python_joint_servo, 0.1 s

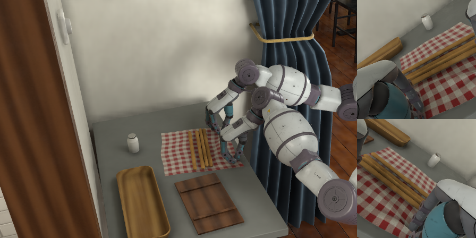R joints 32 22 -2 103 29 -80 -7, 708 -299 871, 1 0 -100, 96 26 1, 1, tips 22 45 153, 30 66 155, 6 67 155. L joints 56 10 -62 99 3 -100 74, 658 -114 871, 1 0 -100, -96 -27 -1, 0, tips 22 -47 153, 30 -70 155, 5 -62 154. Torso joints 526. Base. Camera 653 1311 1912, 11 -85 -52, -99 -8 -9
right.servo_j([0.557, 0.379, -0.033, 1.798, 0.504, -1.395, -0.128])
right.gripper.move(0.001)
right.move_thumb(0.022, 0.045, 0.153)
right.move_index(0.030, 0.066, 0.155)
right.move_middle(0.006, 0.067, 0.155)
left.servo_j([0.978, 0.174, -1.078, 1.728, 0.058, -1.747, 1.296])
left.gripper.move(0.000)
left.move_thumb(0.022, -0.047, 0.153)
left.move_index(0.030, -0.070, 0.155)
left.move_middle(0.005, -0.062, 0.154)
torso.move(0.526)
base.move(0.000, 0.000, 0.000)

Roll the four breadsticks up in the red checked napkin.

right.servo_j([0.557, 0.378, -0.034, 1.795, 0.504, -1.394, -0.129])
right.gripper.move(0.000)
right.move_thumb(0.022, 0.050, 0.153)
right.move_index(0.030, 0.060, 0.154)
right.move_middle(0.006, 0.062, 0.155)
left.servo_j([0.978, 0.174, -1.080, 1.724, 0.056, -1.746, 1.296])
left.move_thumb(0.022, -0.051, 0.153)
left.move_index(0.030, -0.065, 0.155)
left.move_middle(0.005, -0.061, 0.154)
